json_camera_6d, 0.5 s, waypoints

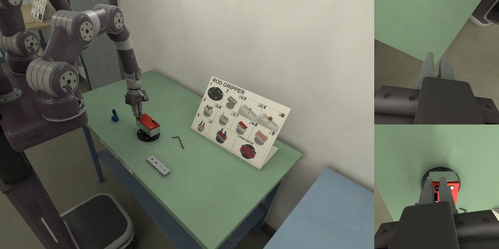R -251 -56 1187, -3 79 61, 60 -48 64, 13. L -560 -325 1232, -3 79 61, -45 53 -71, 13. Base. Camera 1602, 3 -79 -62
{"right": {"position": [-0.251, -0.056, 1.187], "rotation": [-0.800, -0.386, 0.459, 0.600, -0.479, 0.641], "gripper": 0.013}, "left": {"position": [-0.560, -0.325, 1.232], "rotation": [0.890, 0.296, -0.346, -0.454, 0.534, -0.713], "gripper": 0.013}, "base": [0.000, 0.000, 0.000]}

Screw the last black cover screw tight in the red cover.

{"right": {"position": [-0.252, -0.050, 1.180], "rotation": [-0.863, 0.290, -0.413, -0.504, -0.543, 0.672], "gripper": 0.013}, "left": {"position": [-0.560, -0.325, 1.232], "rotation": [0.890, 0.296, -0.346, -0.454, 0.534, -0.713], "gripper": 0.013}, "base": [0.000, 0.000, 0.000]}
